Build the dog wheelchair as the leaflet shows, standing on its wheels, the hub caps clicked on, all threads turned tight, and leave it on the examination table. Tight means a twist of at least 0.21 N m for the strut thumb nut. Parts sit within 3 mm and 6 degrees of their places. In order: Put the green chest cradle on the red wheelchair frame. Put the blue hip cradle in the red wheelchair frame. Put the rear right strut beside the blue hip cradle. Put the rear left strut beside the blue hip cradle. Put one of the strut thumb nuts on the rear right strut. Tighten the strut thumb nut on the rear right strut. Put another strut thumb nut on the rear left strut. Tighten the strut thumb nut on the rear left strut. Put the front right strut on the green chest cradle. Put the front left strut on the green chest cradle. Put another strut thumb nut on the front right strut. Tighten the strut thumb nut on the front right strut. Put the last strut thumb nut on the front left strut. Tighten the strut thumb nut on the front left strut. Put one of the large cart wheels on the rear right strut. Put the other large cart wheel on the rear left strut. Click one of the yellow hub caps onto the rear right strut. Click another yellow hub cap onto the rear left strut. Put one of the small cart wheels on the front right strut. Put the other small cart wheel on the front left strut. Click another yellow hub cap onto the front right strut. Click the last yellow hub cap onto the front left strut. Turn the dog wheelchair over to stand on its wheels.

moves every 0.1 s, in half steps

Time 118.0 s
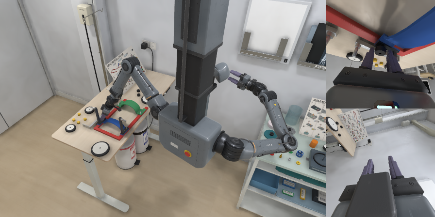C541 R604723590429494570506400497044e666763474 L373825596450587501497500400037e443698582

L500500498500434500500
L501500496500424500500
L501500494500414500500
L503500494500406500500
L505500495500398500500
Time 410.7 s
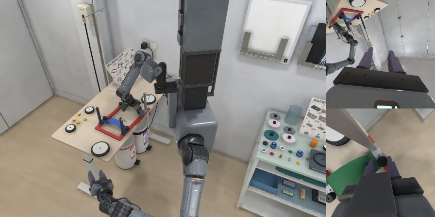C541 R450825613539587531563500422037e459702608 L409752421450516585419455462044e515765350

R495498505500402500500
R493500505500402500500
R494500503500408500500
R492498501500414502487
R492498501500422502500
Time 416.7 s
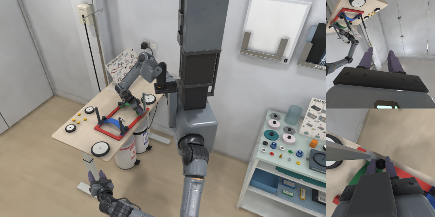C541 R451825612550587502506499400029e465708614 L409753421450516585419455462044e515765350

R498500498502550500500e513506510
R498500500502530500500
hold
hold
hold
hold
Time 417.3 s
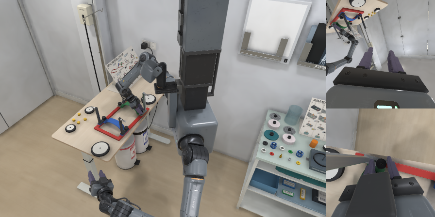C541 R451825612550587494488500401037e467709616 L409753421450516585419455462044e515765350

R494500501500476500500
R488500502500448500500
R490500503500434500500
R495500503500426500500
R499500506500414500500
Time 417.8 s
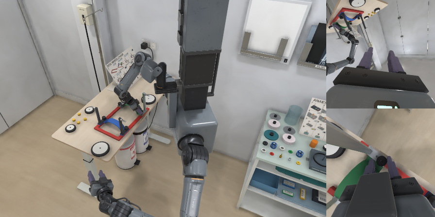C541 R449825612547587517535500406037e459704609 L409753421450516585419455462044e515765350

R497498506500404500500
R495498505500398500500
R495500505500396500500
R493500505500396500500
R492498503500400500487
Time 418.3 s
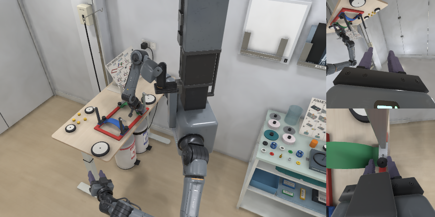C541 R448825613512587548597499476037e456696602 L409753421450516585419455462044e515765350

R492498501500412502500
R492500501500422502500
R492500501500430500500
R494498499500444500500
R498500500500488500500
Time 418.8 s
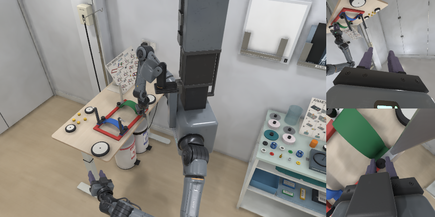C541 R446825613477587544589500546028e465691608 L409753421450516585419455462044e515765350

R500500500500532500500
R502500500500554498494e466516481
R502500500500562500500
R504500501500572500500
R504500501500580500500
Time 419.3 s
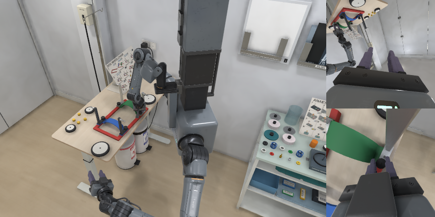C541 R447825614501587550600500499028e459695604 L409753421450516585419455462044e515766350

R506500501500586500500
R506500499502592500500
R506500499502596500500
R505500497502594500500
R505500497502590500500
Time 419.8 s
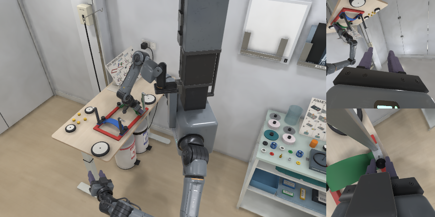C541 R448825613539587532564499423028e457702606 L409753421450516585419455462044e515766350

R503500496502584500500
R503500496500574500500
R502500498500566500510
R500500498502558500509
R500500498502550500500
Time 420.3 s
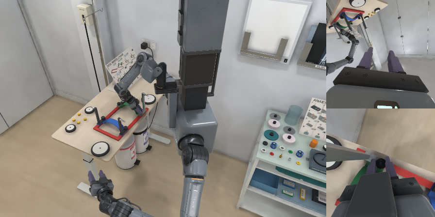C541 R449825612550587500501500400028e463708613 L409753421450516585419455462044e515766350

R500500500500530500500
R500500500
hold
hold
hold
hold
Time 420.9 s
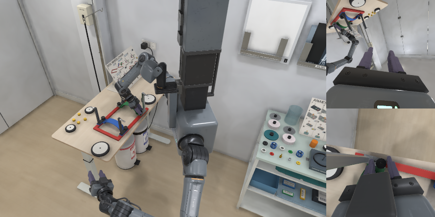C541 R449825612550587493488500401037e466709615 L409753421450516585419455462044e515766350

R500500502500474500500
R499500504500448500500
R500500502502434500500
R499500504502426500500
R497500506500414500500
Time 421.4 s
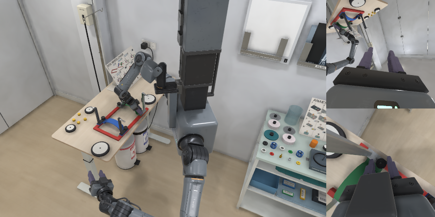C541 R449825612547587518535500406037e459704609 L409753421450516585419455462044e515766350

R497498506500404500500e484472473
R495498503500398500500
R495500503500396500500
R495500503500398500500
R494500501500402500487
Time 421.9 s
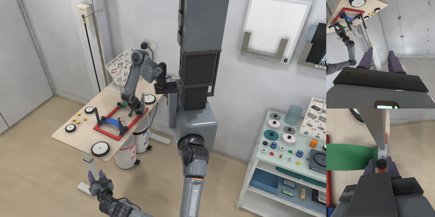C541 R448825614512587548597500476037e457697603 L409753421450516585419455462044e515766350

R494500501500410500500
R494500501500420500500
R496500499500430500500
R498500500500446500500
R498500500500488500500
